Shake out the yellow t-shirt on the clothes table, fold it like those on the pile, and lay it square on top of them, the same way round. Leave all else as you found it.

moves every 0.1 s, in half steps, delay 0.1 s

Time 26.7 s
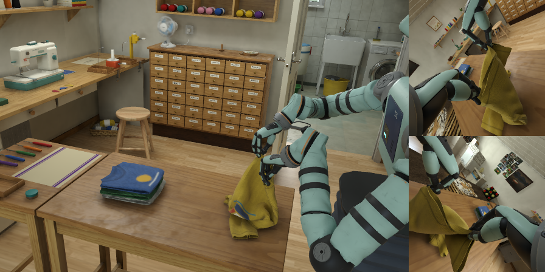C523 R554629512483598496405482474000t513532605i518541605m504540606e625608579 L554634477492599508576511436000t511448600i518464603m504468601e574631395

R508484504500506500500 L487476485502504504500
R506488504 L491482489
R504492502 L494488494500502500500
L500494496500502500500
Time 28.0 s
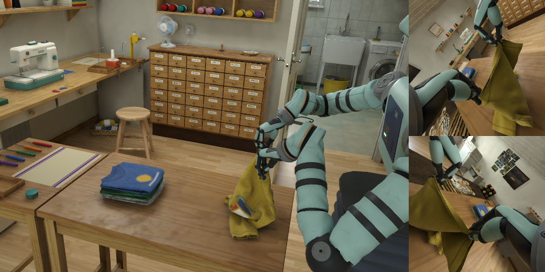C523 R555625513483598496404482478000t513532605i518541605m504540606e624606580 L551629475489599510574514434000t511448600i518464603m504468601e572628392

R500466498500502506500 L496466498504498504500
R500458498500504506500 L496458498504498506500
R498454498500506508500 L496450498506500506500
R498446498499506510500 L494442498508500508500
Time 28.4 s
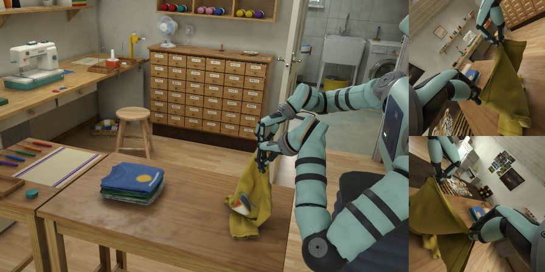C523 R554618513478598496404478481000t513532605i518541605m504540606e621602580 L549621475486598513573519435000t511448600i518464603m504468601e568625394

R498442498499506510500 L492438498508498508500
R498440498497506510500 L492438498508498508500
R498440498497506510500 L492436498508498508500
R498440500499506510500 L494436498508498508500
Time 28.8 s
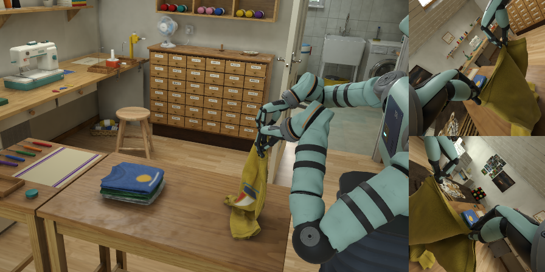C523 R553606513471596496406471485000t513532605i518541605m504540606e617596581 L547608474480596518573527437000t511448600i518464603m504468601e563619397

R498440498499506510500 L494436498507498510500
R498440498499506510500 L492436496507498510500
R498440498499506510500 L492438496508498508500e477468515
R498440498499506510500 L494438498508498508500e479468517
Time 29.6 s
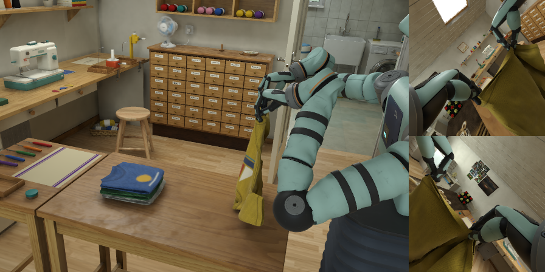C523 R551580513457590498410457495000t512532605i518541605m504540606e610581580 L543581474467590528570543443000t510448600i518464603m504468601e552603402

R500454498500504508500 L496452498506500508500e490474507
R500462498500504508500 L496460498506498506500e492480506
R500470498 L498466498504498504500e492484506
R500478500500502504500 L500476498502500504500
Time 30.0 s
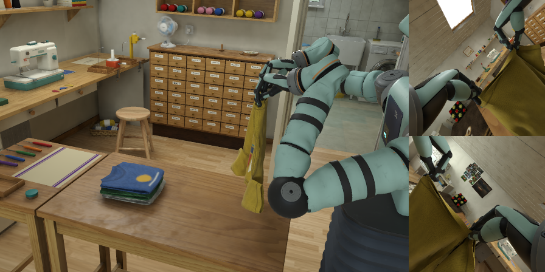C523 R550571512451587499413451498000t512532605i518541605m504540606e608576579 L541571474462587531568549445000t510448600i518464603m504468601e550597403

R502484500 L500484498502500502500
hold
hold
R502496498
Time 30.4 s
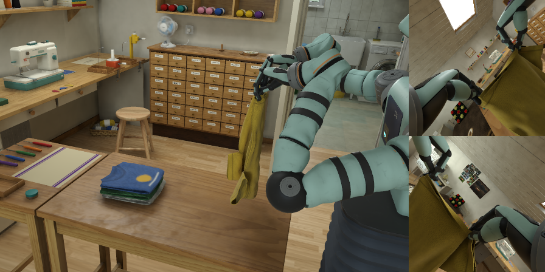C523 R550569513450587499413450498000t512532605i518541605m504540606e608575579 L540569474461587531568550446000t510448600i518464603m504468601e549597403

hold
hold
hold
hold
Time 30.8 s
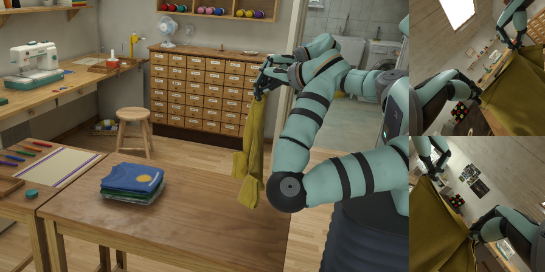C523 R549569513450587499413450498000t512532605i518541605m504540606e607574579 L540569474461587531568550446000t510448600i518464603m504468601e549597403

hold
hold
hold
hold
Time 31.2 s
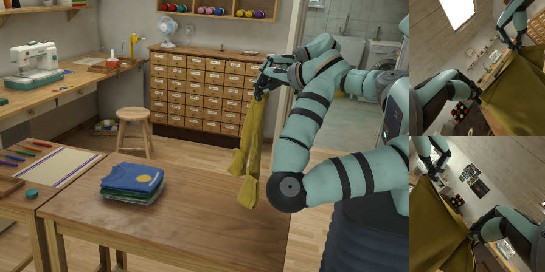C523 R550569513450587499413450498000t512532605i518541605m504540606e607574579 L540569474461587531568550446000t510448600i518464603m504468601e549597403

hold
hold
hold
hold
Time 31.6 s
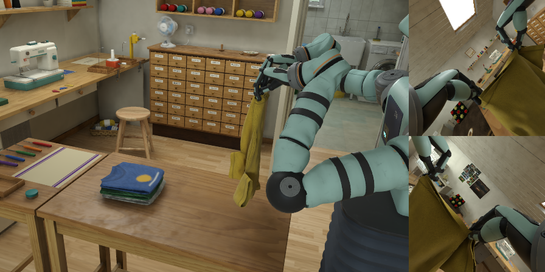C523 R550569513450587499413450498000t512532605i518541605m504540606e607574579 L540569474461587531568550446000t510448600i518464603m504468601e549597403

hold
hold
hold
hold
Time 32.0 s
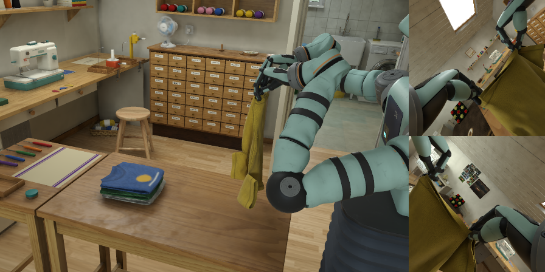C523 R550569513450587499413450498000t512532605i518541605m504540606e607574579 L540569474461587531568550446000t510448600i518464603m504468601e549597403

hold
hold
hold
hold
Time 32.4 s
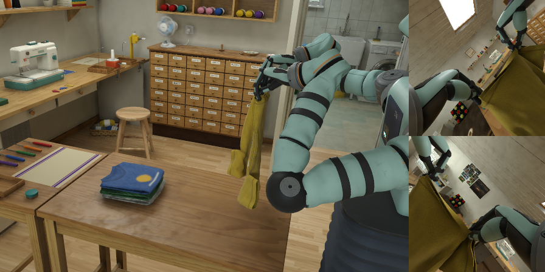C523 R550569513450587499413450498000t512532605i518541605m504540606e607574579 L540569474461587531568550446000t510448600i518464603m504468601e549597403

hold
hold
hold
hold
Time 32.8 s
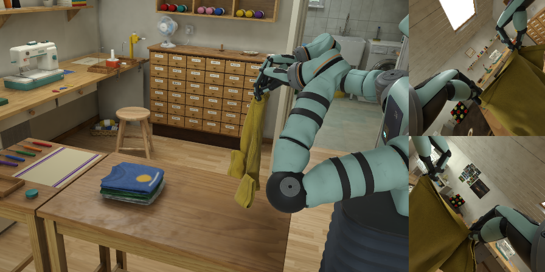C523 R550569513450587499413450498000t512532605i518541605m504540606e607574579 L540569474461587531568550446000t510448600i518465603m504468601e549597403

hold
hold
hold
hold
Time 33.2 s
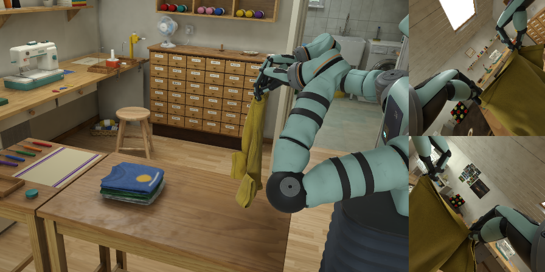C523 R550569513450587499413450498000t512532605i518541605m504540606e607574579 L540569474461587531568550446000t510448600i518465603m504468601e549597403

hold
hold
hold
hold
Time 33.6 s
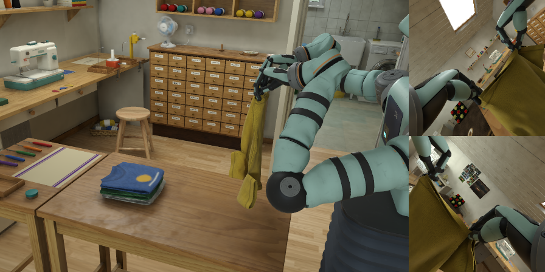C523 R550569513450587499413450498000t512532605i518541605m504540606e607574579 L540569474461587531568550446000t510448600i518465603m504468601e549597403

hold
hold
hold
hold
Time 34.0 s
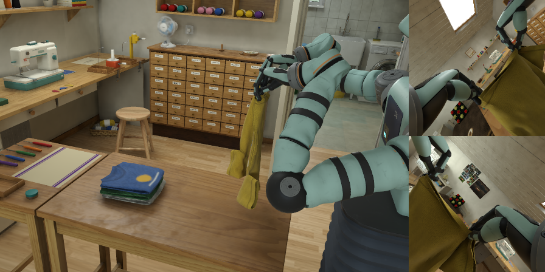C523 R550569513450587499413450498000t512532605i518541605m504540606e607574579 L540569474461587531568550446000t510448600i518465603m504468601e549597403

hold
hold
hold
hold
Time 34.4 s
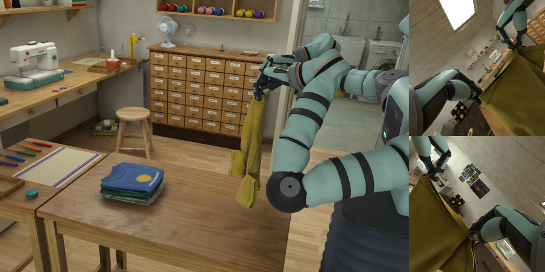C523 R550569513450587499413450498000t512532605i518541605m504540606e607574579 L540569474461587531568550446000t510448600i518465603m504468601e549597403

hold
hold
hold
hold
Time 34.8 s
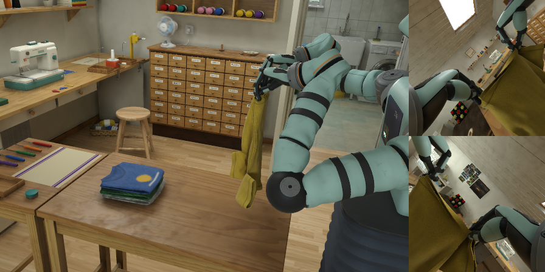C523 R550569513450587499413450498000t512532605i518541605m504540606e607574579 L540569474461587531568550446000t510448600i518465603m504468601e549597403

hold
hold
hold
hold
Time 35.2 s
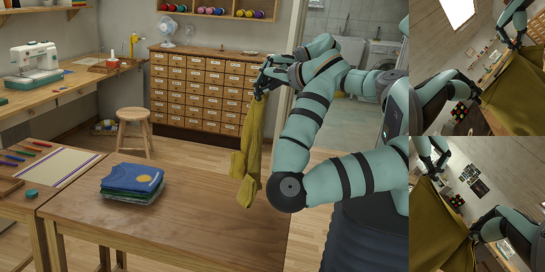C523 R550569513450587499413450498000t512532605i518541605m504540606e607574579 L540569474461587531568550446000t510448600i518465603m504468601e549597403

hold
hold
hold
hold
hold
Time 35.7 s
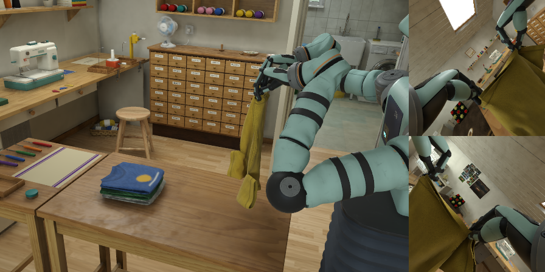C523 R550569513450587499413450498000t512532605i518541605m504540606e607574579 L540569474461587531568550446000t510448600i518465603m504468601e549597403

hold
hold
hold
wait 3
R502500498498500500500 L504496500
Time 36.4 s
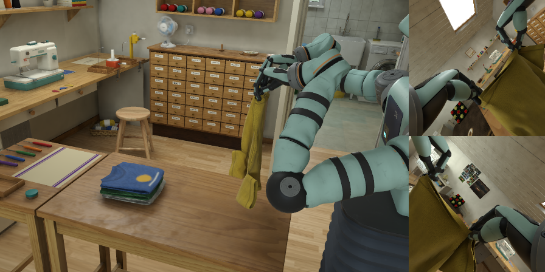C523 R550569513450587499413450498000t512532605i518541605m504540606e607574579 L540569474461587531568550446000t510448600i518465603m504468601e549597403

R502502496496500500500 L504494500502502500500
R500506494492498500500 L502492500502502498500
R498510492488496499500 L502490498502502496500
R498514492486494499500 L502488498504504496500
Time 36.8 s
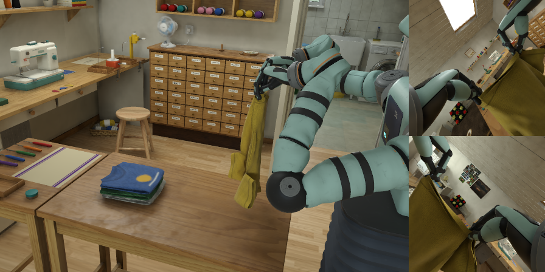C523 R549571511451587493413451500000t512532605i518540605m504540606e608578579 L541568474463587533568550446000t510448600i518465603m504468601e549596403

R499518490484492499500e508546498 L502488500506504496500
R499520488482492497500e508550496 L502488502506504496500
R497522488482492497500 L500486500506504496500
R497522488482492499500 L500486500506504494500
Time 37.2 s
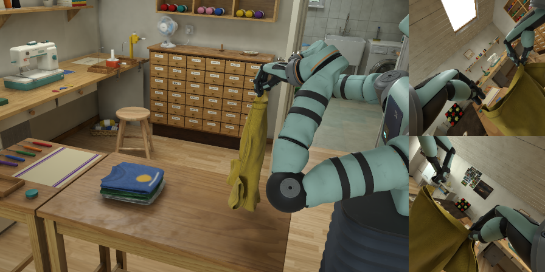C523 R548576509454586479412453501000t512532605i518540605m504540606e610587578 L540566475467586538567550446000t510448600i518465603m504468601e549597404

R497520488480492499500 L502486500506504494500
R497520488480492499500 L502486500506504496500
R497522488482492497500 L502486502506504496500t502514505i500494503m499490504
R499522488480492497500 L502486502506506496500t502515505
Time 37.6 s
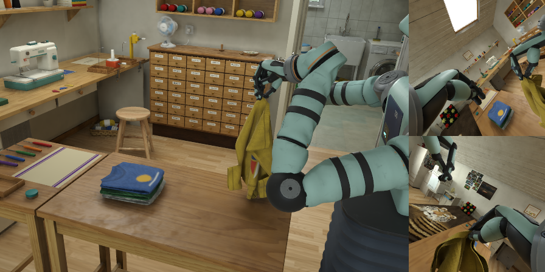C523 R547581506457583464411455502000t512532605i518540605m504540606e613597577 L540563475471586543568550446000t511449600i518463604m504467602e549597404

R497520488480492499500 L502486500506506496500i500496501
R497520490482492499500 L502486500506504494500t501508504i500501499m499493503
R497520488482494497500 L502488500506504494500t501505503i500502497m499493502
R499516490486494497500 L502490500504504496500t501508504i501500499m499492503
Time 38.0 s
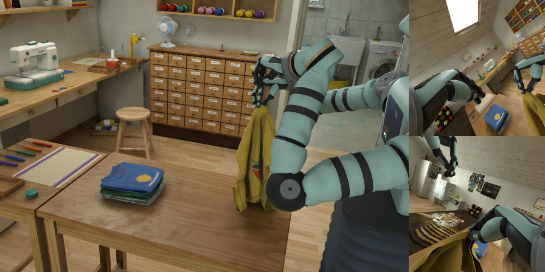C523 R546586503461577450410457503000t512532605i518540605m504540605e617606575 L540561476477584548567550445000t511451601i518461603m504466601e549597405

R498512492488494499500 L500490500504502498500t500514505i501496500m498491504
R500508494490496499500 Lt500514504i501496500m498492503
R502504496 L502494498502502498500
R502500498498500500500 Lt499512504i501497500
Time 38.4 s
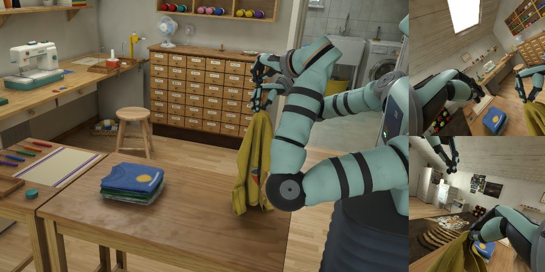C523 R546589502463574444410458503000t512532605i518540605m504540605e619609574 L540560476479584550567550445000t512452601i519461601m503463601e549597405

Lt499509504i501499501m499495503
Li502499501
Lt498509503i502498501m499495503
Lt498511503
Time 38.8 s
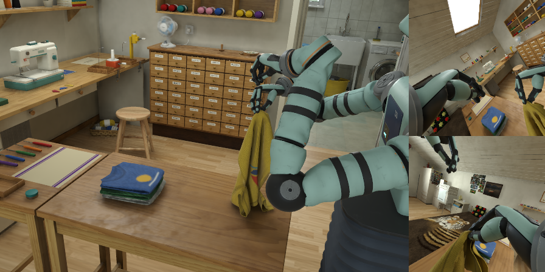C523 R545589502463574444409458503000t512532605i518540605m504540605e619610574 L540560476479584551567550445000t512452602i520461602m503463601e550597405

Lt497510503m499495503
Li501498501
R502496496 Lt497508502i501499501m499495502
Lt497509502i501498501
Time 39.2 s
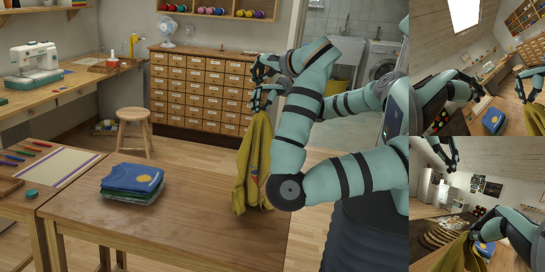C523 R545589501463574444410458503000t512532605i518540605m504540605e619610574 L540560476479584550567550445000t512452601i520461602m503463601e550597405

Lt497508502
Lt497508503
Li501499501m500496503
hold
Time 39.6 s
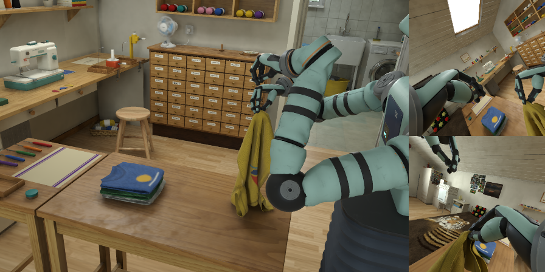C523 R545589501463574444410458503000t512532605i518540605m504540605e619610574 L540560476479584550567550445000t512453601i521460602m503462601e550597405

hold
hold
Lt496508503
Rt504530485i498486492m500496496
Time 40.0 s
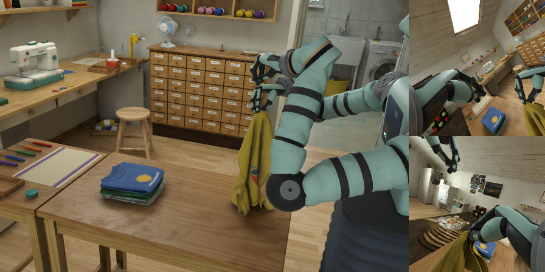C523 R545589501463574444410458503000t512532605i518540605m504540605e619610574 L540560476479584550567550445000t513453601i521461602m504462601e550597405

Rt501501498i500510501m499517501
Rt501475500i501531502m500530501
Rt501467499i500534500m501532500 Lt495509503i501498501m499495502
Rt501469499i499528498m501521499
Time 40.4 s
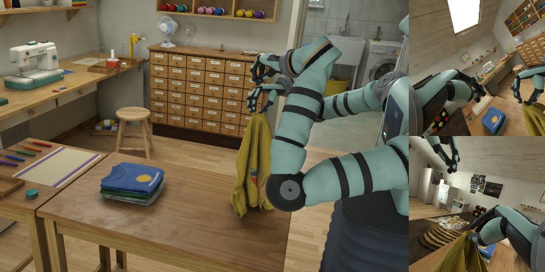C523 R545589501463574444410458503038t513515606i519565607m503566607e619610574 L540560476479584550567550445000t513453602i521460603m504462601e550597405

Rt500485499i499513498m500512499
Rt500496499i500504499 Li501498501
hold
Rt500501500
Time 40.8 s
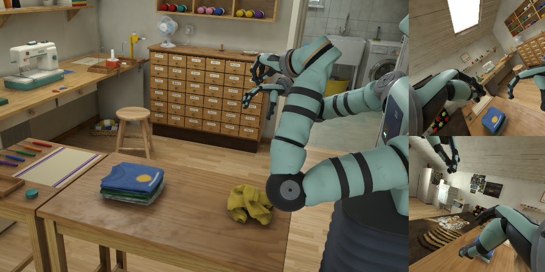C523 R545589501463574444410458504064t513501604i518578605m503577606e619610574 L540560476479584550567550445000t513453602i522460603m503462601e550597405

hold
Lt495509502
R502498500
R506496504
R509494511496500498500 Lt496507502i500500499m500496502
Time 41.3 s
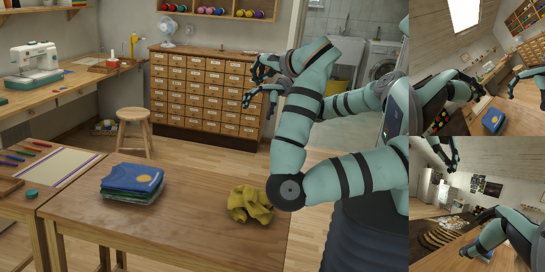C523 R546589502463574444409458504064t513501605i518578605m503578606e619610574 L540560476479584551567550445000t513454602i522459603m503462601e550597405

R513494521492500496500
R516494531490500493500
R522494541488500491500
R524496545487500489500e545500524
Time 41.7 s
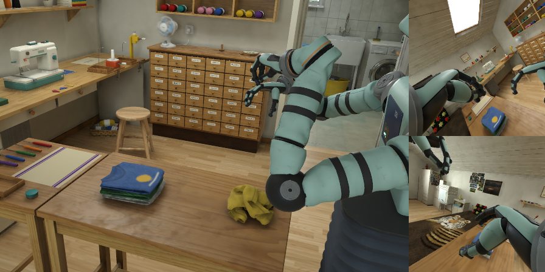C523 R549588508467571438408463506064t513501605i518578605m503578606e626608579 L540560476479584551567550445000t513454602i522460602m504462601e550597405

R522502547484500491500
R520508545484500493500
R518514543486500493500
R518522543486500491500
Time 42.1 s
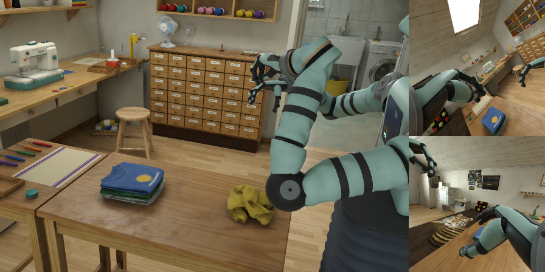C523 R553590519471566430405469510064t513501605i518578605m503578606e638610583 L540560476479584551567550445000t513454602i522460602m504462601e549597405

R516532541486500491500
R516538539486500493500 Li501499501
R514540535486500493500
R511536529488502495500
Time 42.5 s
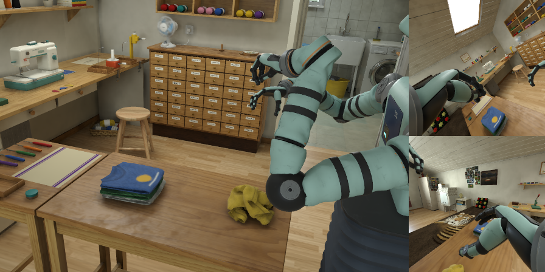C523 R557598528475559423404476513064t513501605i518578605m503578606e649614583 L540560476479584551567550445000t513454602i522459603m504462601e549597405

R507528520492500496500e523522487
R505518512496500498500e512516491
R504510504498500498500 L502498498
Le502504508
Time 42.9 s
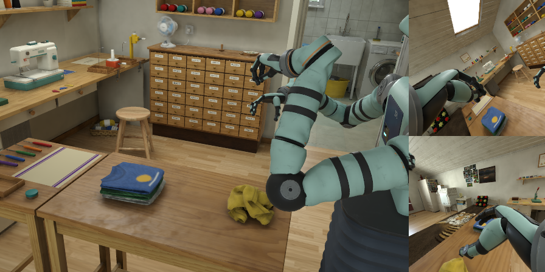C523 R558603531476556421403479515064t513501605i518578605m503578606e654617582 L540560476479584550567550445000t513454602i522459603m504462601e549597406

R502498498500500500500
hold
hold
Li499500500
hold
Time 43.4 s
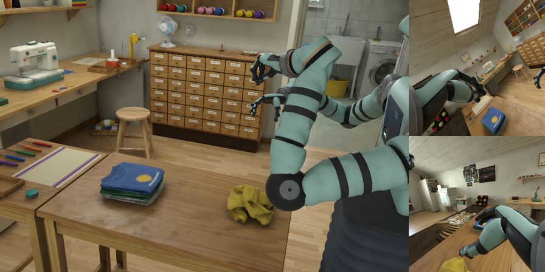C523 R558603531476556421403479515064t513501605i518578605m503578606e654617582 L540560476479584550567550445000t513454602i522460603m504462601e550598406

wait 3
Li501500500
Lt495507503
hold
hold
Lt495508502i500499500
hold
hold
Lt495506502i499500500
hold
Rt500502500i500496501m500499500 Li500501500m500497501
R500500496502500500500t500505500i500493501m500495500 L504502496t495512503i501498500m499491503
R500502494506498500500i500494500 L504510496498500500500t495521505i501484503m499480505
R498508494510496501500t500505500m500495500 L506522496494500498500t494536504i501472502m498470505
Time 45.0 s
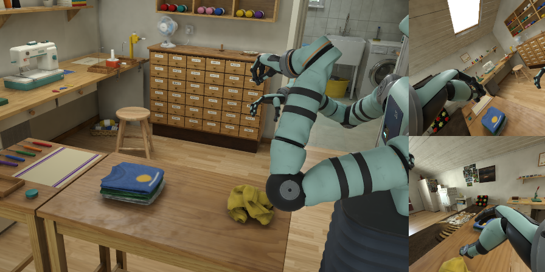C523 R557603531476557421403479514057t513504605i518573606m503575606e653617582 L540561476479584550567550445000t513455603i522458603m504461600e550599406

R498514492512494499500t500502500i500501500m500499500 L508534496492502498500t495533503i500474501m499475503
R497518490516492499500t500513499i500493500m500495499 L510544495490504497500t499522499i499483498m500483499e512530493
R495524488520490499500t500502500i500498500m500497500 L512554495488504495500t502511498i498493499m501492499e516534493
R493530486524488499500t500511499i500491499m500495499 L514566495484504495500t502505499i498498500m501496500e519536487
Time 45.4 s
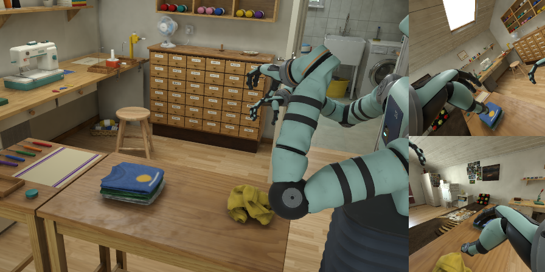C523 R557608529480565427403478507044t513512604i518568606m503570605e650616582 L542570476482587545567544441046t508489606i522430604m502431604e552604404

R493532486528486499500t500496500i500502500m501500500 L516572495482504495500t502502499i497500501e523540485
R495534484528486499500m500501500 L518576495484504493500t502500500m500500501e527542485
R495534484528486499500 L518576495484504493500e529544485
R493536484530486500500 L516578495482504493500i499500500e531544488
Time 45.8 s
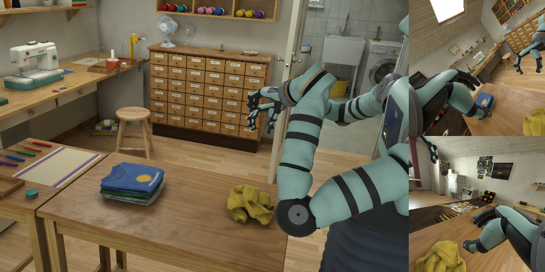C523 R555616527488579440403479492045t513511604i518568605m504569605e645615582 L546587475487593534567534434051t510492605i519429605m503429605e558614400

R493536484530486498500 L516578495482504493500t501500499e531542488
R493536484528486497500 L516578495482504493500e533540488
R493534484528486499500 L516578495482506493500e535540490
R493534484530486500500 L516578495482506493500t501500500i499500501e537538490
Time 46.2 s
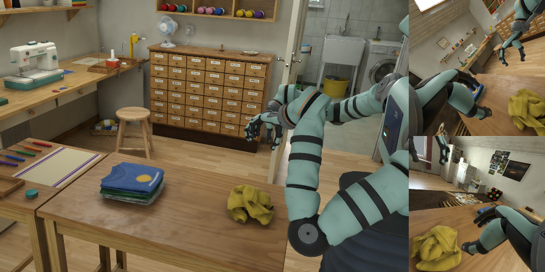C523 R553626524494590458404483477047t513509604i518569605m503570605e639614581 L549605474492597522567521428050t511492605i519429605m503429605e566623398

R495536482530486500500 L518578495482504493500e537536490
R493536482528486499500 L518578495482504493500t501500500e537532490
R493536484528486499500 L516576495482504495500e537530490
R495534486526488499500 L514570495484504495500
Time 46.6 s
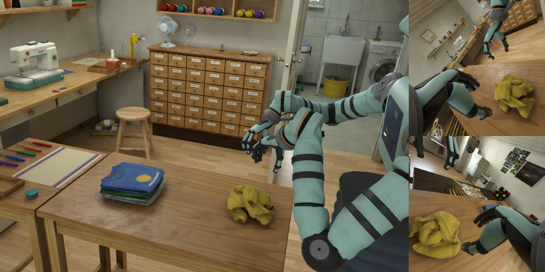C523 R552635521498598478407490464047t513509604i518569605m503570605e632615578 L553623472498600509564508424051t512492605i518429606m503429605e574631395

R495528486524488499500 L514564497486504495500
R497524488520490499500 L512554497488502495500
R499518490516492501500 L510542497492502496500
R498512492512494501500 L508530498494502498500
